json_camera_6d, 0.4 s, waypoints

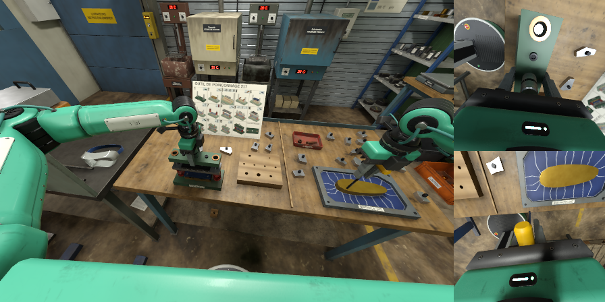R 430 73 478, -1 70 72, 100 4 -3, 19. L -129 24 609, 0 70 71, 15 -71 69, 56. Base. Head 3 46. Camera 610, 0 -69 -72
{"right": {"position": [0.430, 0.073, 0.478], "rotation": [0.048, -0.718, 0.695, 0.999, 0.039, -0.029], "gripper": 0.019}, "left": {"position": [-0.129, 0.024, 0.609], "rotation": [-0.989, -0.105, 0.103, 0.147, -0.705, 0.694], "gripper": 0.056}, "base": [0.000, 0.000, 0.000], "head": [0.051, 0.798]}

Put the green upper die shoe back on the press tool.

{"right": {"position": [0.431, 0.073, 0.477], "rotation": [0.048, -0.718, 0.694, 0.999, 0.039, -0.028], "gripper": 0.011}, "left": {"position": [-0.127, 0.032, 0.616], "rotation": [-0.989, -0.103, 0.106, 0.148, -0.708, 0.691], "gripper": 0.046}, "base": [0.000, 0.000, -0.001], "head": [0.053, 0.798]}
